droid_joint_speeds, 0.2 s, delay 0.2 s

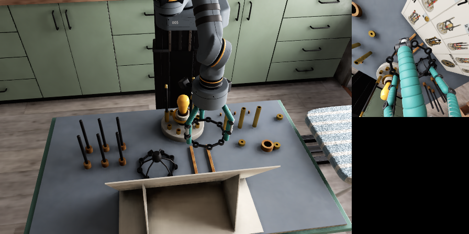R joints 19 -34 50 90 -12 46 -92, 617 59 162, 1 0 -100, 100 9 1, 120. Torso joints 880. Base. Camera 1279 -61 863, -72 3 -69, 3 100 1

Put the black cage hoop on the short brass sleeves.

[0.51, -0.63, -0.64, 0.66, 0.04, -0.03, -0.17, 0.10, 0.004, 0.000, 0.000, 0.00]
